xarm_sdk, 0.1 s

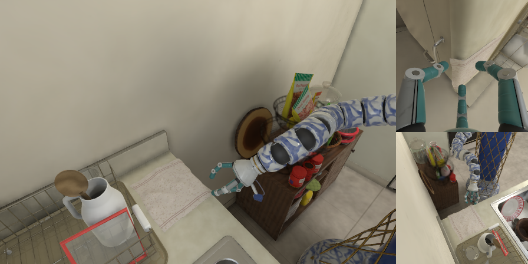R 747 -29 935, 78 13 -62, 61 11 79, 59, tips 0 -38 147, 33 19 147, -32 19 147. Camera 733 441 1573, 12 -76 -64, -99 -12 -4
arm.set_servo_cartesian([747.1, -29.1, 934.8, 128.0, 0.1, 99.8])
arm.set_gripper_position(355)
arm.move_thumb(0.0, -37.6, 146.8)
arm.move_index(32.6, 18.8, 146.9)
arm.move_middle(-32.5, 19.1, 146.9)

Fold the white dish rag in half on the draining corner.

arm.set_servo_cartesian([758.1, -26.7, 914.7, 128.0, 0.1, 99.8])
arm.set_gripper_position(356)
arm.move_thumb(0.0, -37.9, 147.0)
arm.move_index(32.9, 19.1, 147.0)
arm.move_middle(-32.7, 19.3, 147.0)
